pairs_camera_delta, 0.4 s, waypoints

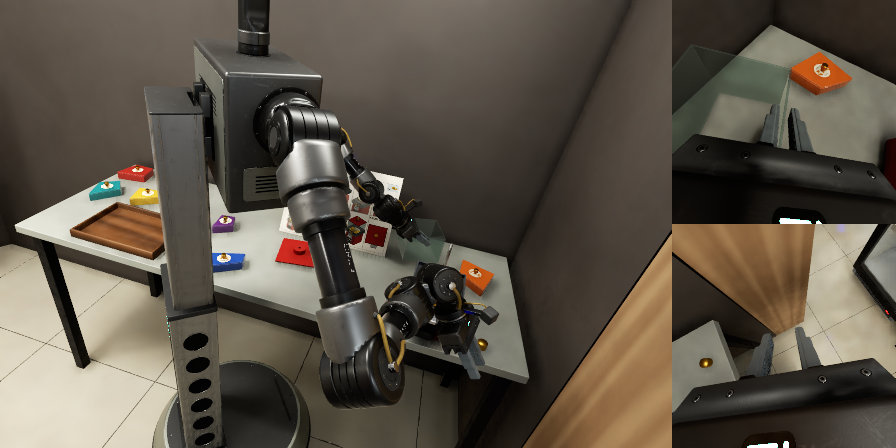R 299 304 825, 42 89 16, -52 39 -76, 32. L 328 62 1406, 74 56 38, 3 53 -85, 14. Base. Camera 841, 13 -84 -52

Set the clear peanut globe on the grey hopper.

L: position x=+1 y=-7 z=-4 grip=-14 | base forward=+0 left=+0 turn_left=+0.0
